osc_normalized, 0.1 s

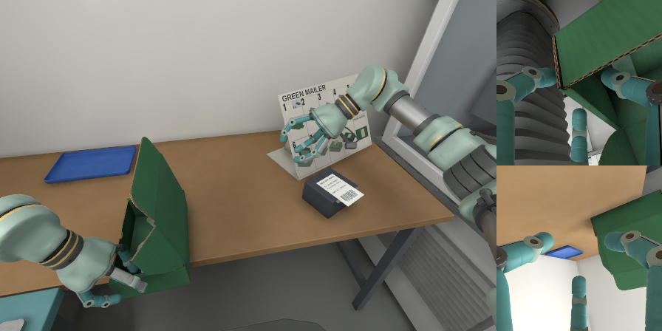R 613 -225 203, 8 70 -71, -60 60 53, 60, tips 0 -38 146, 33 19 147, -32 19 146. L 380 194 63, 2 -37 -93, 100 3 1, 52, tips 0 34 147, 30 -17 147, -30 -17 147. Base. Camera 111 -14 567, 77 -13 -63, -17 -99 0

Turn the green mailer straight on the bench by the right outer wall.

[0.000, 0.000, 0.000, 0.000, 0.000, 0.000, 0.16, 0.000, 0.000, 0.000, 0.000, 0.000, 0.000, 0.000, 0.000, 0.000, 0.003, -0.003, -0.014, 0.000, 0.000, 0.000, 0.38, 0.000, -0.015, 0.000, -0.013, 0.006, 0.000, 0.016, 0.006, 0.000, 0.000, 0.000, 0.000]
